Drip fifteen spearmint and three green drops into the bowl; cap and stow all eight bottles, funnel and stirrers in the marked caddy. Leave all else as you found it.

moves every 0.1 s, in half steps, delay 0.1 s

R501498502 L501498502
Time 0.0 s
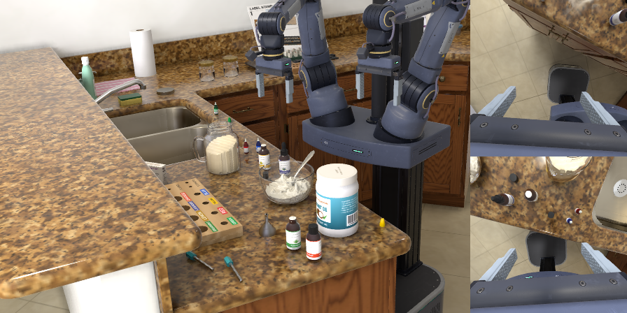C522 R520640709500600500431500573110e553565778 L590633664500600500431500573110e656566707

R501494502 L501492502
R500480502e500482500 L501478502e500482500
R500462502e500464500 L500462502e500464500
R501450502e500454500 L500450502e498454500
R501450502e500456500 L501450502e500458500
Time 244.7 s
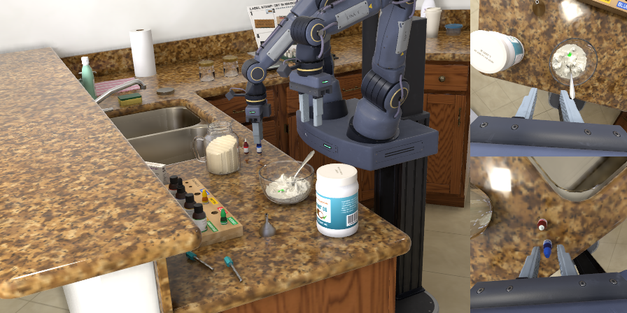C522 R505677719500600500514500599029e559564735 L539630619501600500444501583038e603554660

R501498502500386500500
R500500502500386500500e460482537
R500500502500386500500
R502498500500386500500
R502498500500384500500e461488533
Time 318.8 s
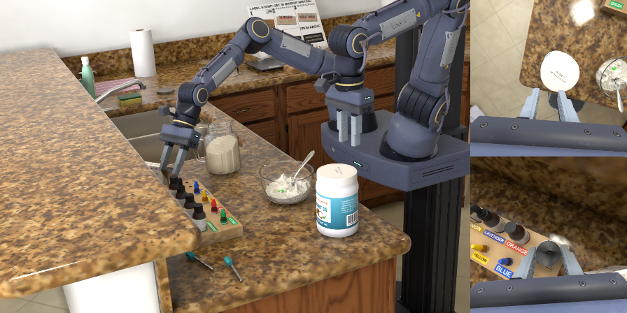C522 R440668641466581453420500560040e507591725 L556630578500600499444501583030e622555617

hold
hold
hold
R503498503
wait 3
R501500502
R500504502
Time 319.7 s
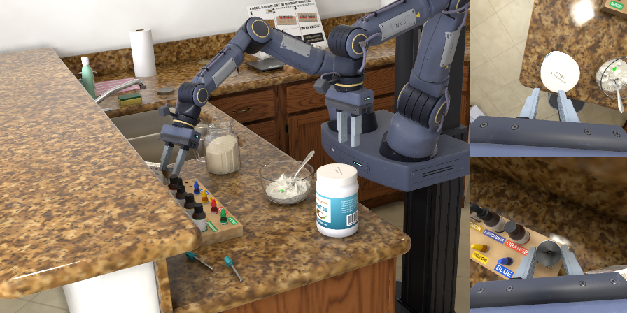C522 R440668642466582454420500560040e507591726 L555630578500600499444501583030e622555617

R501508502
R501508502
R501504502
R503502505
R505500505
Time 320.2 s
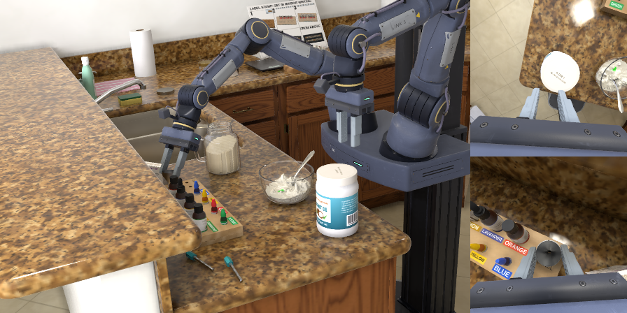C522 R440670642466582454420500560040e507592725 L555630578500600499444501583030e622555617

R505500505
R503502505502500499500
R501504502508500494500
R499504498511500488500
R497502495513500489500
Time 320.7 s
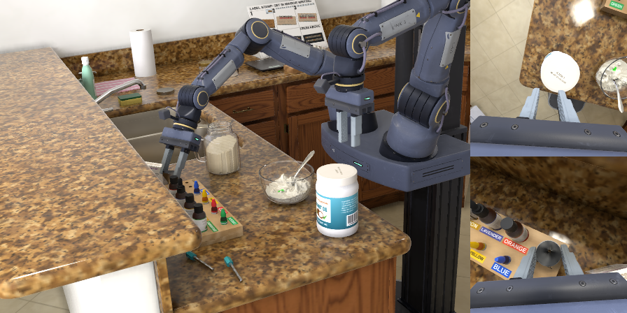C522 R440671642467583455420500560040e506593725 L555630578500600499444501583030e622555617

R497504495513500491500
R499504496510500492500
R499506498508500494500
R498508500505500495500
R498508500
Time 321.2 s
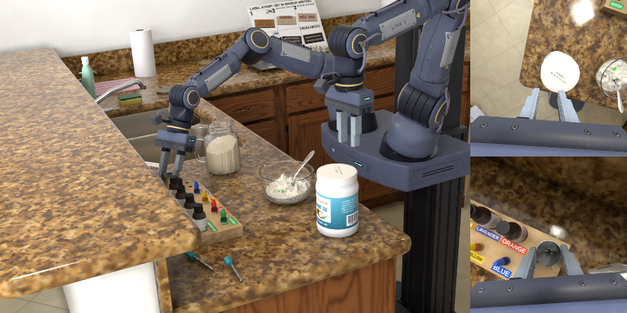C522 R439672641475590464420501560040e506599718 L555630578500600499444501583030e622555617

R500506500
hold
hold
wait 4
R500498500
hold
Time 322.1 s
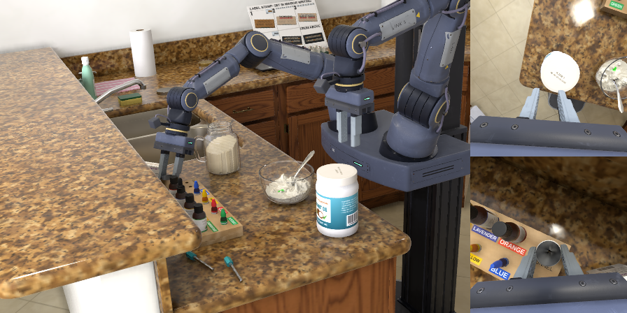C522 R439674641476591465420501560040e505600717 L555630578500600499444501583030e622555617

R502498500
hold
R502498500500500500518
hold
hold
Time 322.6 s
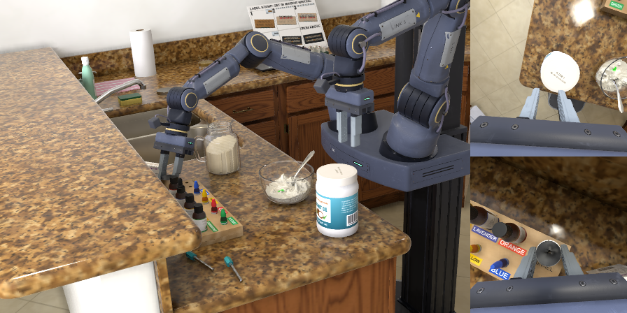C522 R439674640476591466420501560040e505601716 L555630578500600499444501583030e622555617

hold
hold
hold
hold
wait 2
R504492507
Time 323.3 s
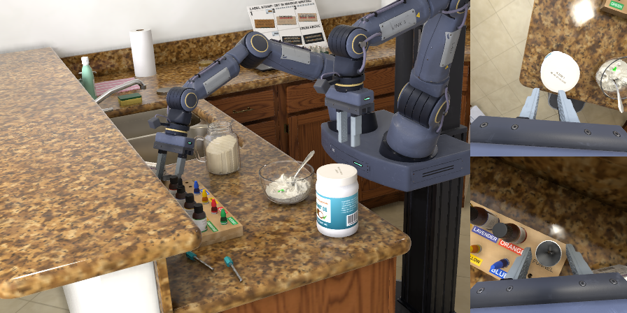C522 R439674640476591465420501560058e505601716 L555630578500600499444501583030e622555617

R512458526502504499500
R521420547503508497500
R528404567505512495500
R533410583508516494500e528426554
R536426594511520490500e532432560
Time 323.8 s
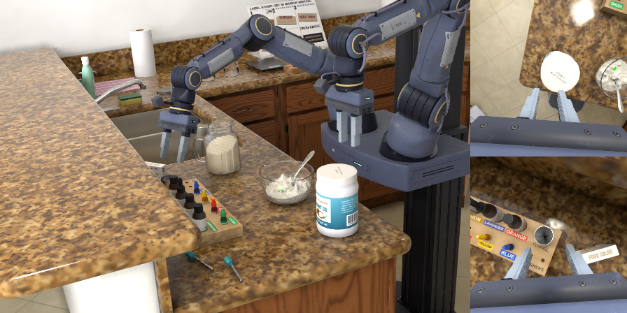C522 R443659650476592470424501565058e509589723 L555630578500600500444501583030e622555617

R539442601511520490500
R542458610511520490500
R545468615509520490500
R547474617509520488500
R546476613509520488500
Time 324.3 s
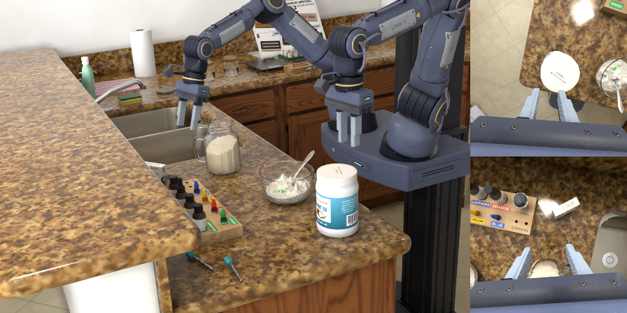C522 R454646677479596481437501578058e520571740 L555630578500600500444501583030e622555617

R546474613509520488500
R546474613507520487500
R546474611507520487500
R544476612507520487500
R543476614507520487500
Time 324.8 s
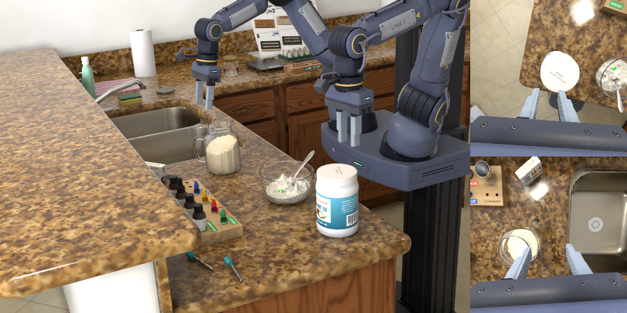C522 R465639706486599491453501588058e533561755 L555630578500600500444501583030e622555617

R544474612507520487500
R546472613505520487500
R544472610505520487500
R542474610505520487500
R540478605505518489500
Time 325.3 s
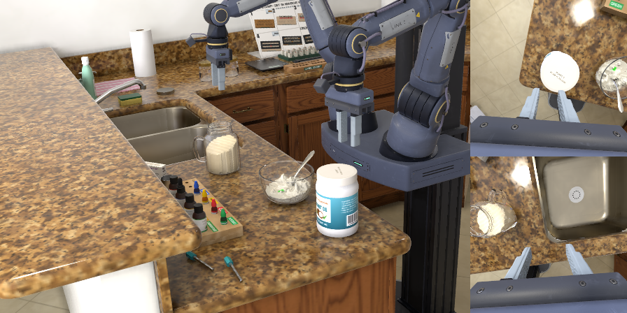C522 R477633735496600498470501595058e548556766 L555630578500600499444501583030e622555617

R527486567502512492500
hold
hold
hold
hold
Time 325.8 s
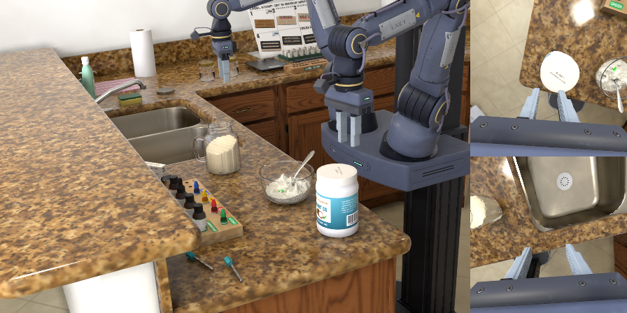C522 R481630747500600499476501597058e554554768 L555630578500600499444501583030e622555617

hold
B499503497
B498512490
R504498501 B496525479
L505500495502500500500 B495538469
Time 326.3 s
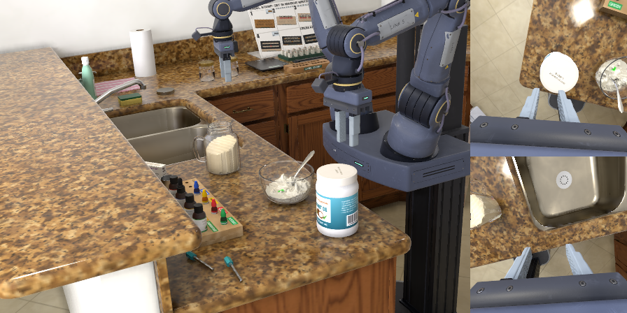C522 R483631747501600499478501598058e556554768 L554630578500600499446501584030e622555615

B494548461
L502500499 B493558453
B492563447
B492566445
B492563448
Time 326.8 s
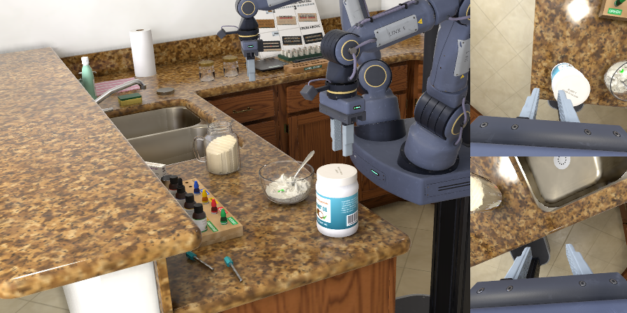C522 R506630742500600499494501600058e579554753 L549630563500600500460500592030e621555592

B492559451
B493553456
B494543464
B496530475
B497517486
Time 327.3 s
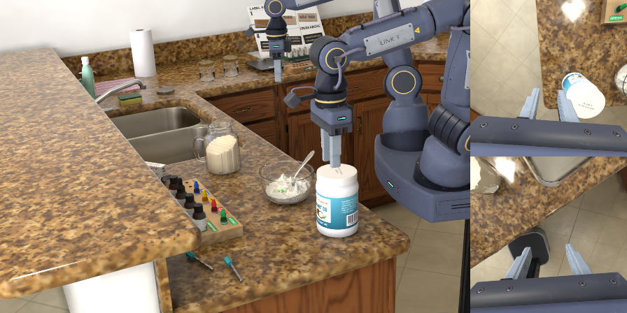C522 R526630734500600500510500600058e601554732 L541630550500600500475500597030e616555567

hold
hold
hold
hold
hold
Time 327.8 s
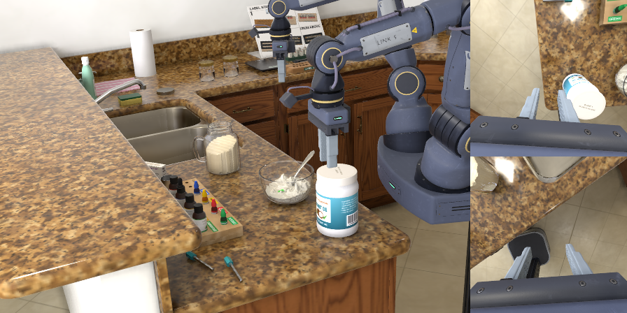C522 R528631734500600499511501599058e604554729 L540630550500600500476500597030e615555563

hold
hold
L473520493505470489503
L443544488510440478500
L425558485513426472500
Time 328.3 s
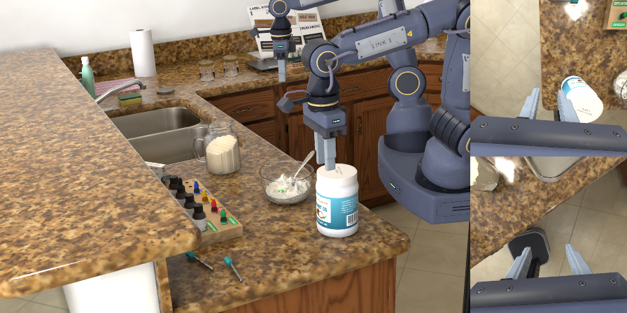C522 R528630734500600499511501599058e604554729 L536633549505600503463500593030e612556562

L425556485517426475496
L427554488520424478500
L429552488523426483500
L422554491526424486500
L418554492528426488500
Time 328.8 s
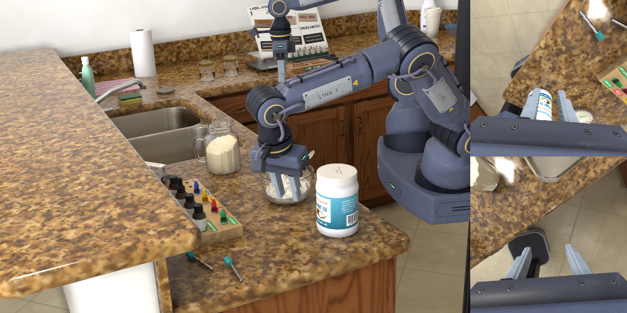C522 R528630734500600499511501599058e604554729 L516647545516594529412500548029e582574554

L416554491529426493500
L414554489530426497500
L417550487528426503500
L418548490529426507500
L412546488528424511500
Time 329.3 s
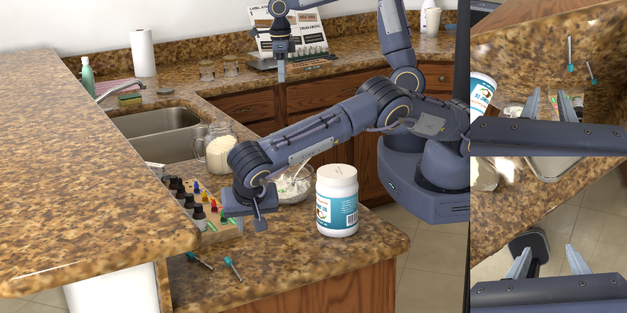C522 R528630733500600499511501599058e605554729 L493662543491582556401501484029e567598546

L408546487528426513500
L417546495519444513500
L435542504512464509500
L465522508505482505500
L486506505
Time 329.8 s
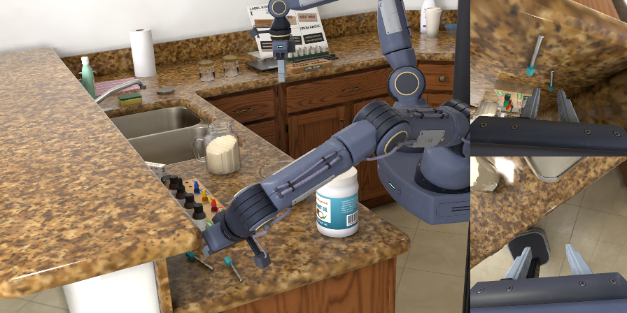C522 R528630733500600499511500599058e604554729 L473674542457570558420502439029e566609542

hold
hold
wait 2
L504498501
hold
hold
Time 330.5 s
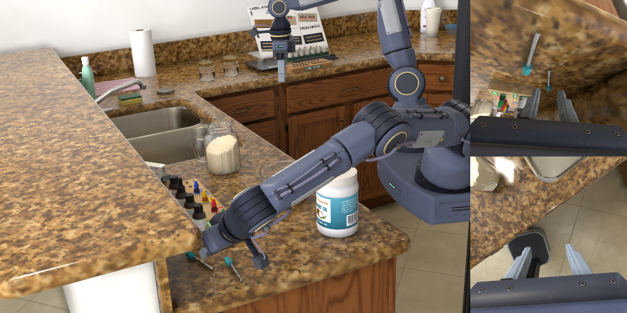C522 R528630733500600499511500599058e604554729 L473674542456569557421501438029e565610542

hold
L495510513500496502500
L485524525500494502500
L482532531500494500500
L481532526
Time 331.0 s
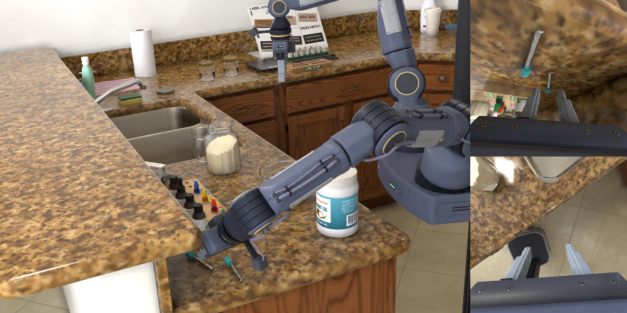C522 R528630733500600499511500599058e604554729 L471678545454569556423500436029e565609543

L482532524500496500500
L483530525
L491518518
hold
L502498500
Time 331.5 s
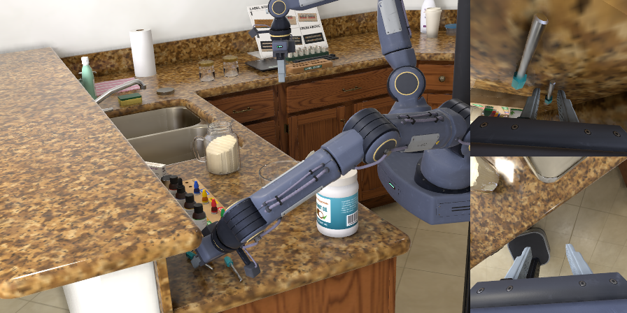C522 R528630734500600499511500599058e604554729 L466685550453569555424500435029e561614545

hold
L502498500500500500471
hold
hold
hold
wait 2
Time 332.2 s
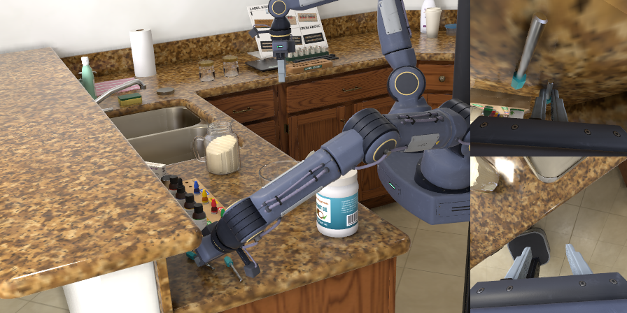C522 R528630734500600499511500599058e604554729 L466685550453569555424500435007e561614545

hold
hold
R502498500500500500482 L522454503500504500500
L540410512500508500500
L539388535500514502500e537416499
L530394561501518502500
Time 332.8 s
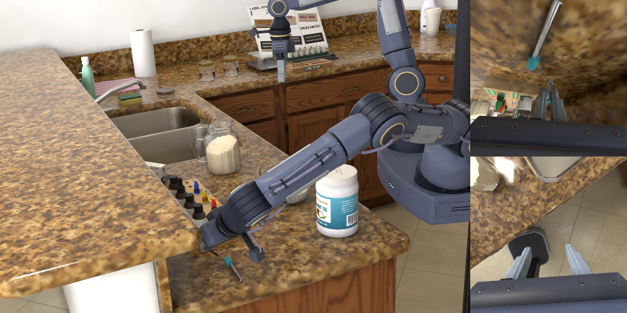C522 R528630733500600500511500599058e604554729 L471673552455569556422500437006e565606544

L521398573504520501500
R497502495499504498500 L517396579504522501500
R483504463496526484500 L518402583502522500500
R463506425491548469500 L521408588502520500500
R448510402487560462500 L522428600502520500500
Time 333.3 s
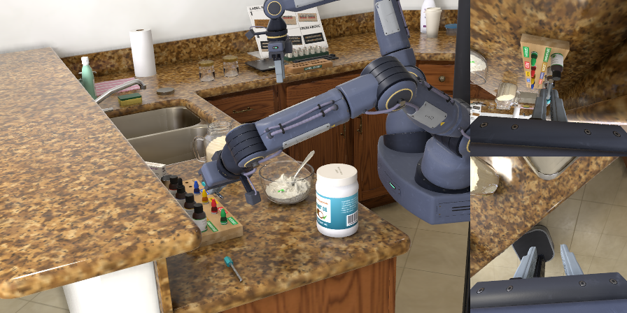C522 R525631728508600497524501597040e601555729 L476647572465568565412500452006e570589550

R447510398485562461500 L524450611502520500500
R447506398480562464500 L525472622504520501500
R442502395473564466500 L525486628504520501500
R438502396468564471500 L525500628502520500500
R439502400467562475500 L523502621502520500500
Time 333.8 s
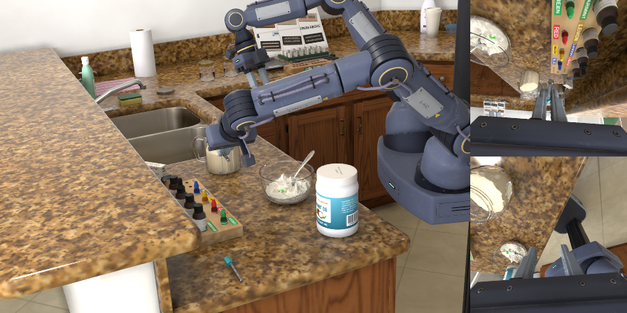C522 R510633701531589468572500569040e572567724 L482639602477566571405500469006e572579558

R437502398464564479500 L526506624502520500500
R435502397463564484500 L527514620502520500500
R439506398459562490500 L526520616502518500500
R446510402461558492500 L523522607504518501500
R463518416474540496500 L520520592502516500500e470520528
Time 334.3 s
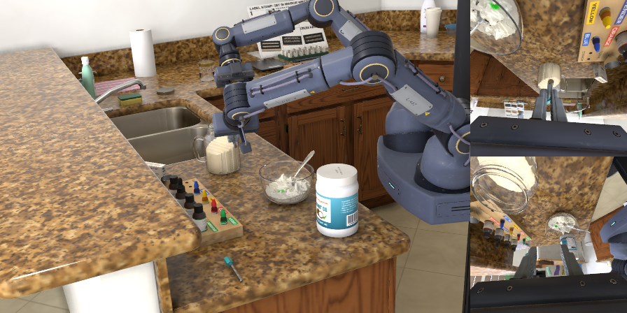C522 R493634674515567428598500520040e561575722 L488642634490565575401501486006e566579568

R481522435487520501500 L518514568502512500500
R493514463495508503500 L511508538
R501504488
L504498501
hold
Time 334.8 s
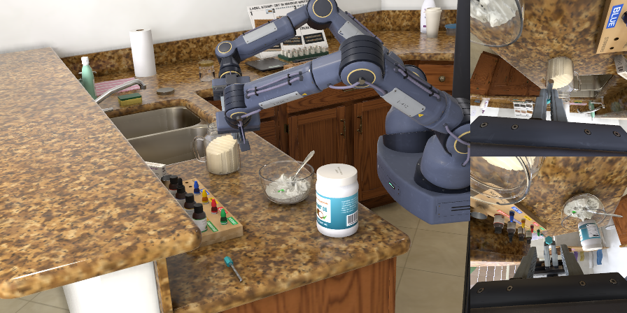C522 R489638663505560420600500507040e559576722 L490645646495564577400501493006e562582573

R502500499
R503508488
R504518476
R505522470
R505522470
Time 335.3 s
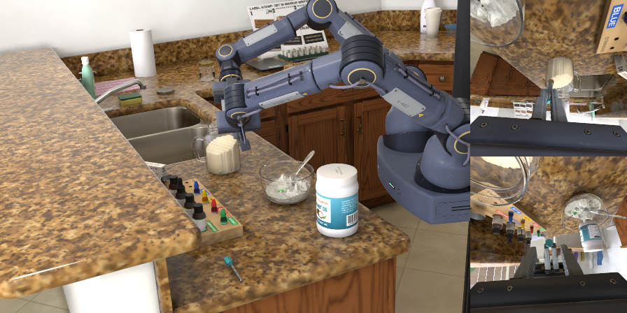C522 R489641660505560421600500507040e559577721 L491645646495564577400501493006e562581573

R505522470
R504520474
R504512484
hold
R502498499
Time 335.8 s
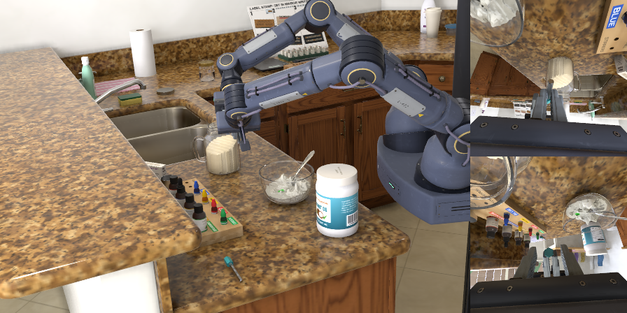C522 R490646654505560421600500507040e557578719 L491645646495564577400501493006e562581573

hold
hold
hold
R502498500500500500460
hold
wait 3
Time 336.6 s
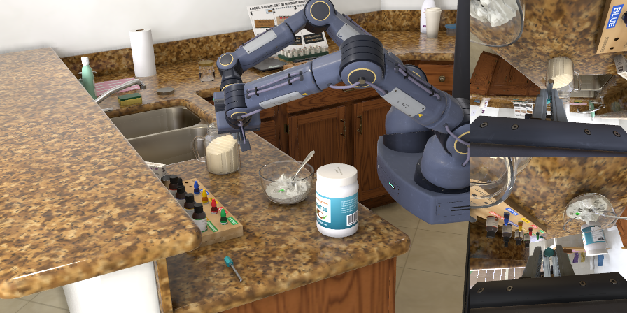C522 R490645654505560420600500507016e557578719 L491645646495564577400500493006e562581573

hold
hold
L502498499500502500500
hold
hold
hold
L504498501500500500524
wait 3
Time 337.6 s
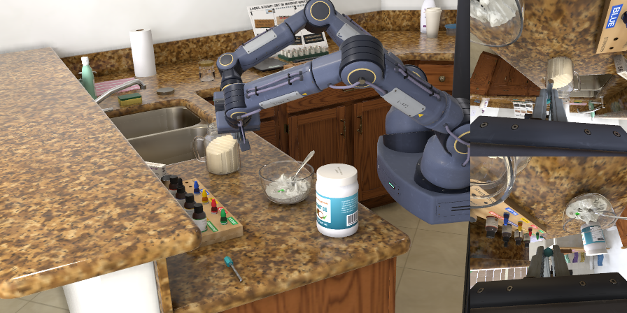C522 R490645654505560420600500507014e557578719 L490645646495564577400500493006e562581573

hold
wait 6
L502500499
hold
hold
L502498499
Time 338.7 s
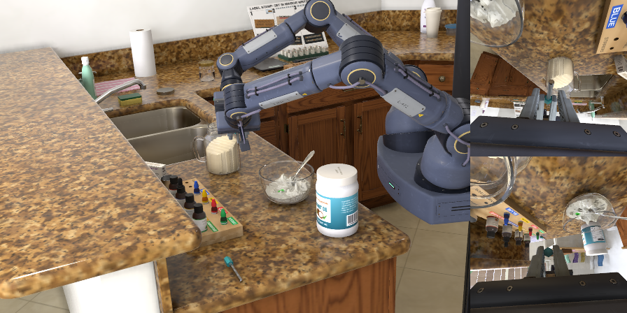C522 R490645654505560421600500507014e557578719 L491645646495564577400501494030e562582573

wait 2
R485496509514482501500 L500484451487500501510
R471494515528464505500 L500476403473504499500
R478500513539454510500 L500488395465524501500
R494508509544448515500 L501512414460546502500
R506510508547442520500 L500524426460564504500
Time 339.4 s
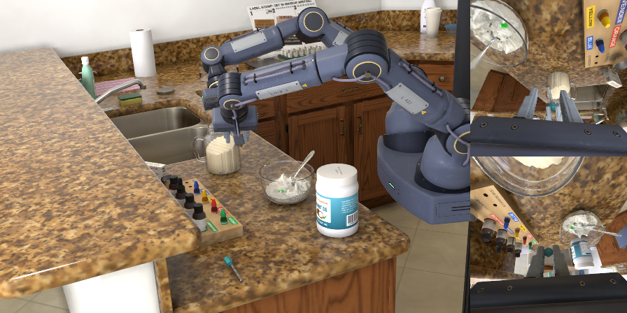C522 R485645657520576438595501532014e550584711 L490643629502578563400499505040e564579573

R512510509544442523500 L500526434467570506500
R510508511542440529500 L502526436473574510500
R499508510539440533500 L504524437476578513500
R480508507534440537500 L504524437480580514500
R460508504529442540500 L504524437486578513500
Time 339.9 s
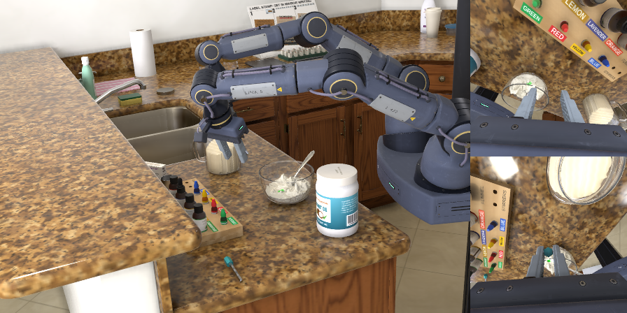C522 R485648659519597483565501576014e549584694 L489649611525592530423500564040e553590582

R439508497526442544500 L504524435491580512500
R424506489522442545500 L505524431494580509500
R414504482515444547500 L506524434497580505500
R411504477508442549500 L508522436498580501500
R418506473504442550500 L506518435499580498500
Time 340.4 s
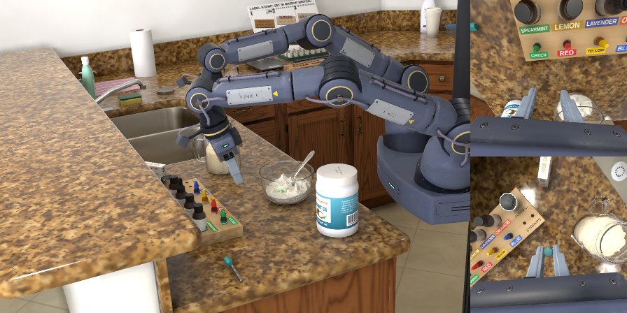C522 R467650657482598503517500599014e550585684 L490656594529595505485500599040e551594583

R429506472500444549500 L504518435499580496500
R446516478497456538500 L500520436498578493500
R459526483493470527500 L493520436494580490500
R477522492495484513500 L487522439493580488500
L481520435489580487500
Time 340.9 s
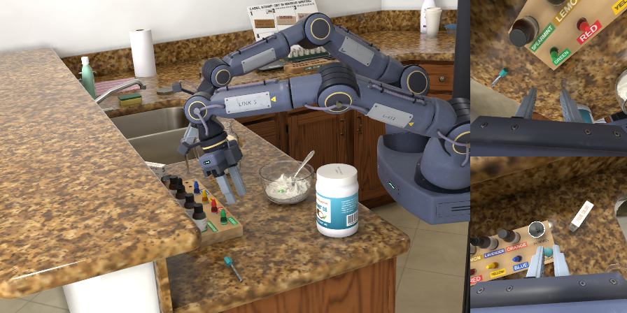C522 R451655651452587489478500597014e550584688 L488661576530593480554500584040e550598582

R502498500500500502500 L479518435486576488500
L477518434484572490500
R504498501 L477528428480556489500
L480540425476536490500
L488554439483516494500e484554492
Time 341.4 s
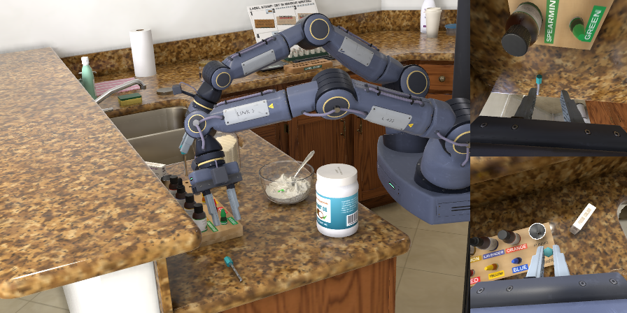C522 R451655651451587489477500597014e549585688 L482668558520585451592500538040e548601583

L498556460492506498500
L503538478
L503512495500500502500
hold
L503498503
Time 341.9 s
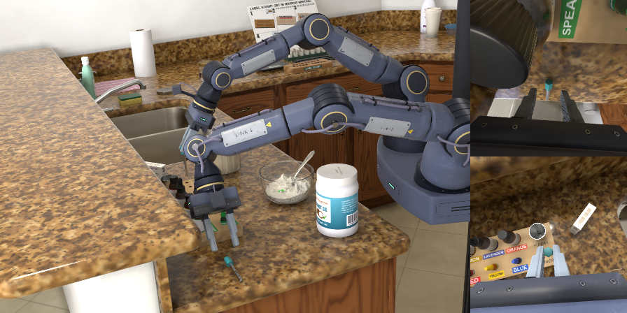C522 R451656650451587489477500597014e549585688 L481678550520582446594500534040e546609580

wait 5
L503496503
hold
hold
hold
R512504503496500516500
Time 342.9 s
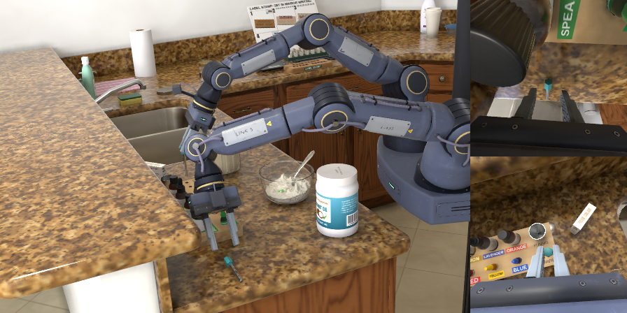C522 R451656651451587488477500597014e549585688 L481678551519582446594500534040e546608580

R519512505492500531500
R527514507490500539500 L504498501
R528512505491500535500
R518506502495500521500
hold
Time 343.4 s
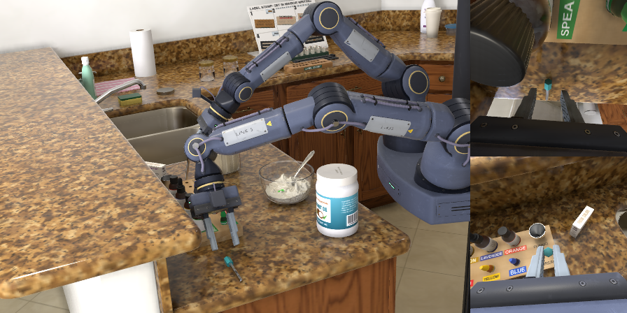C522 R455659651432572484477500597014e557575686 L481678551520582446594500534040e546608580

hold
hold
R504498501
R504502501
R501508502
R501510502
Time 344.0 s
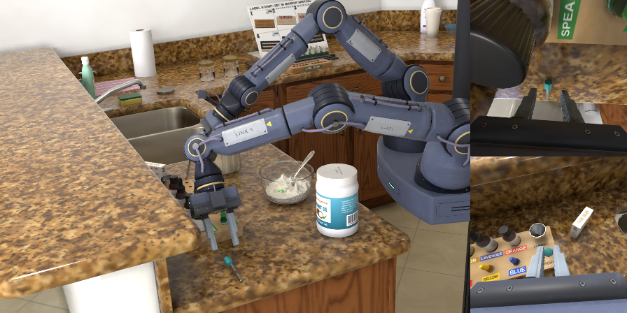C522 R455659652430570483477500597014e558574684 L481678551519582446594500534040e546609580

R501508502
R504506501
hold
R506500501
R508502502
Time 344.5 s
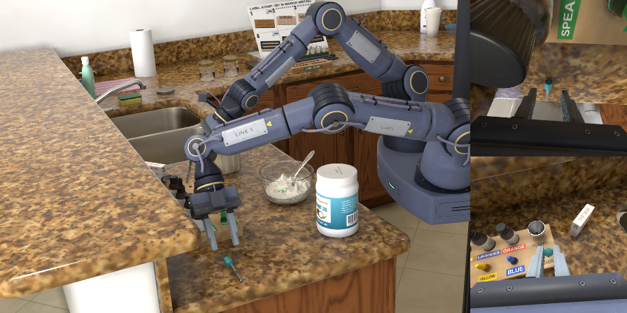C522 R455662652430570483477500597014e558575683 L481678551519582446594500534040e546609580

R504502501500500498500
R500502500502500490500
R496502501503500486500
R494502500503500486500
R494500500503500488500e476524529
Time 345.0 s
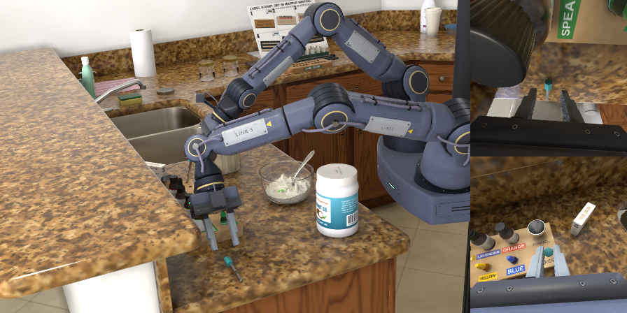C522 R455662652434573484477500597014e556577686 L481678551519582446594500534040e546608580

R494498500501498488500
R494500500501500488500
R494500499503500488500
R494500499503500488500
R494500499502500490500
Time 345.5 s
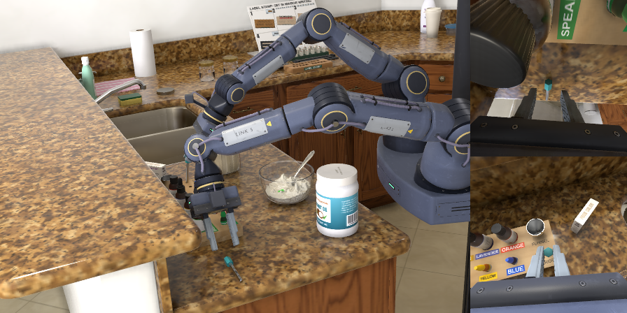C522 R453663651443581486477500597014e551582691 L481678551519582446594500534040e546609580

R492502498502500490500
R494504499502500490500
R494504500502500490500
R498506501
R500504500
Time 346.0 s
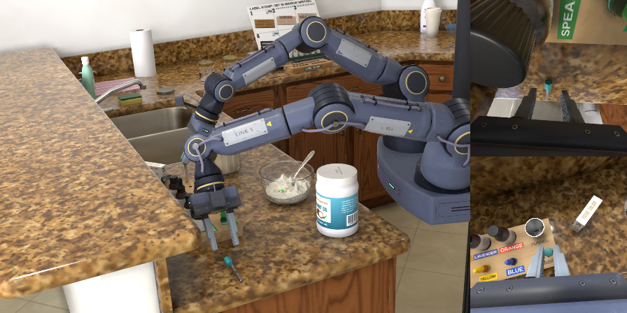C522 R451664651451587488477500597014e547588690 L481678551519582446594500534040e546609580

R502502500
R501500502500500502500
hold
hold
R502500500500500500518
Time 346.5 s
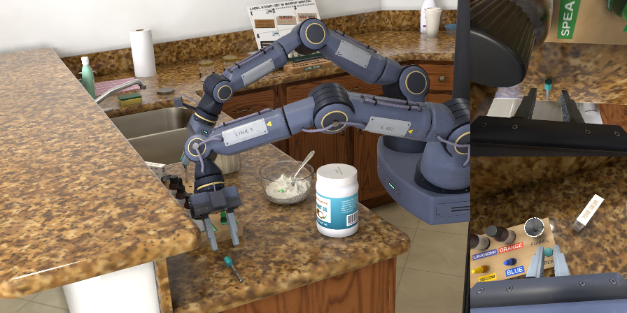C522 R451665651452587488477501597014e547589690 L481678551519582446594500534040e546609580

hold
hold
hold
hold
hold
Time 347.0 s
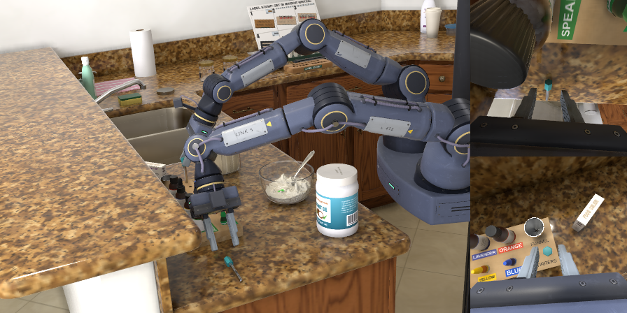C522 R450665651452587488477501597032e547589690 L481678551520582446594500534040e546609580

hold
hold
hold
hold
L506512493
